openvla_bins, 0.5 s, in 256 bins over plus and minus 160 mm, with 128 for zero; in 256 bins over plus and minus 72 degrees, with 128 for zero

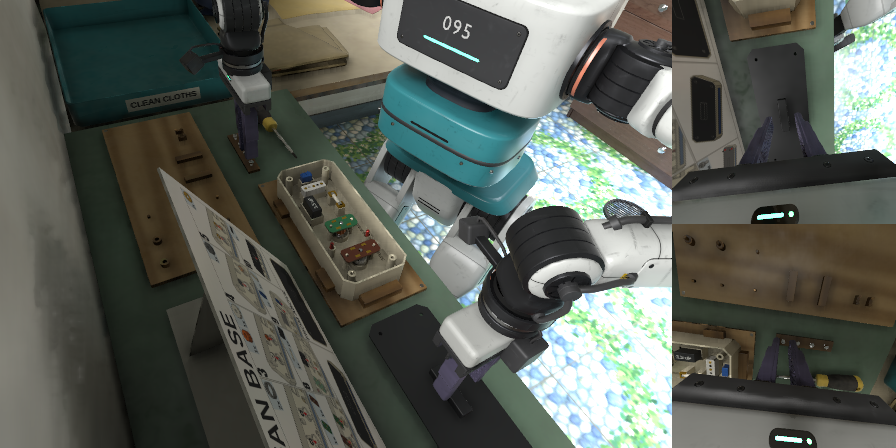R -167 -146 844, -9 67 74, -47 -68 56, 17. L 156 195 557, -9 66 74, 87 -31 38, 41. Base. Camera 583, 9 -67 -74

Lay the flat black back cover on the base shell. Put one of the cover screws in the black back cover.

127 134 134 128 128 128 34 127 132 133 128 128 129 81 128 128 128
